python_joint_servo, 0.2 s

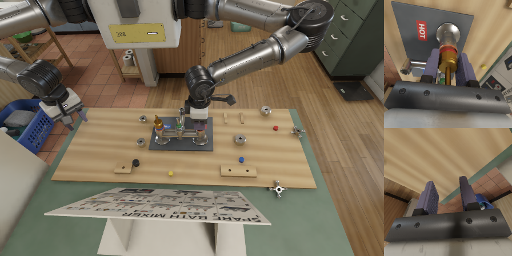R joints 93 46 -102 124 -94 81 -151, 417 -177 1019, 0 0 -100, 76 -65 0, 40. L joints 92 57 -110 129 79 -75 161, 386 240 973, 0 0 -100, 100 -5 0, 31. Torso joints 382. Base. Camera 816 253 1485, -62 -6 -78, -4 100 -5
right.servo_j([1.621, 0.810, -1.783, 2.170, -1.639, 1.406, -2.642])
right.gripper.move(0.040)
left.servo_j([1.599, 0.994, -1.919, 2.256, 1.376, -1.310, 2.806])
left.gripper.move(0.031)
torso.move(0.382)
base.move(0.000, 0.000, 0.000)

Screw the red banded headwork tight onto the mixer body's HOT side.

right.servo_j([1.622, 0.811, -1.783, 2.170, -1.638, 1.406, -2.643])
left.servo_j([1.619, 0.984, -1.946, 2.254, 1.379, -1.295, 2.498])
left.gripper.move(0.027)
